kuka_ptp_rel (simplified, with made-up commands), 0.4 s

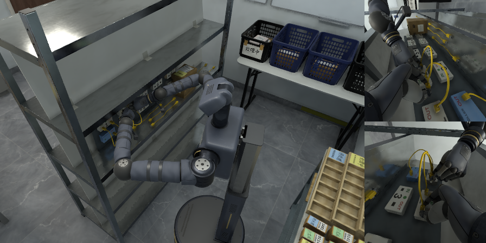R joints 77 62 -85 111 34 -30 -11, 639 -225 191, 81 -21 -55, 31 95 9, 2, tips 14 34 124, 16 57 126, 7 45 63, -10 43 56, -22 42 51. L joints 89 19 -95 86 71 -23 -46, 641 -109 199, 79 -23 -57, 29 96 0, 3, tips 15 -33 124, 16 -59 126, 7 -44 65, -10 -42 58, -22 -41 53. Torso joints 755. Base. Camera -26 844 1266, 21 -68 -70, -95 -30 1

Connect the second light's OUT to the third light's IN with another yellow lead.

R: PTP_REL {A1 0.36, A2 1.22, A3 0.63, A4 2.87, A5 0.02, A6 -1.79, A7 0.66}
R: GRIP(4.6)
R: SET_thumb({thumb_x -3.7, thumb_y -35.1, thumb_z 15.2})
R: SET_index({index_x -6.7, index_y 35.1, index_z 17.9})
L: PTP_REL {A1 0.01, A2 0.09, A3 0.09, A4 0.31, A5 -0.47, A6 -0.14, A7 0.45}
L: GRIP(0.0)
